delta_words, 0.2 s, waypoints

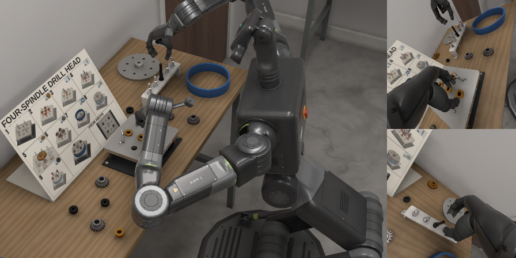R -121 1224 1688, 0 100 0, -90 0 45, 35, tips 15 21 124, 23 72 125, 6 72 125, -10 40 66, -21 39 59. L -127 1279 1347, -1 100 0, 37 1 -93, 34, tips 15 -22 125, 24 -72 126, 6 -71 126, -10 -40 66, -21 -39 59. Camera 1391, 0 68 73, 100 0 0

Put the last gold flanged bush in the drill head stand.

R right 0 close 1t500500500i500500500m500500500r500500500l500500500 L left 2 up 39 near 6 ccw 1 open 1t500500500i500500500m500500500r500500500l500500500
